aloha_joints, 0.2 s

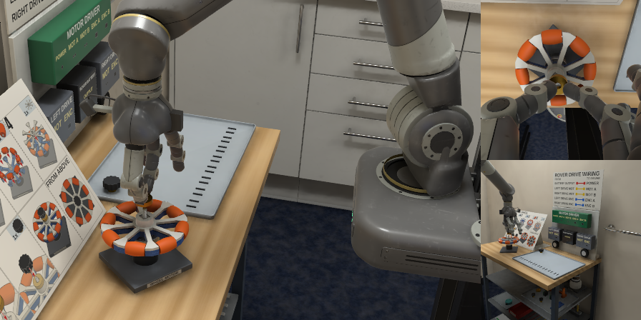R joints -17 15 0 111 -18 64 95, 518 142 958, 0 -1 -100, -8 -100 1, 7, tips 0 -17 175, 30 94 176, 0 13 177, -30 94 176. Torso joints 680. Camera 221 1160 1640, 12 -85 -51, -99 -16 5
[-0.305, 0.257, 0.002, 1.933, -0.317, 1.116, 1.660, 0.05, 0.000, -0.017, 0.175, 0.030, 0.094, 0.176, 0.000, 0.013, 0.177, -0.030, 0.094, 0.176, 0.680]

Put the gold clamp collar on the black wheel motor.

[-0.305, 0.260, 0.014, 1.938, -0.304, 1.106, 1.625, 0.00, 0.000, -0.008, 0.171, 0.030, 0.095, 0.176, 0.000, 0.001, 0.171, -0.030, 0.095, 0.176, 0.680]
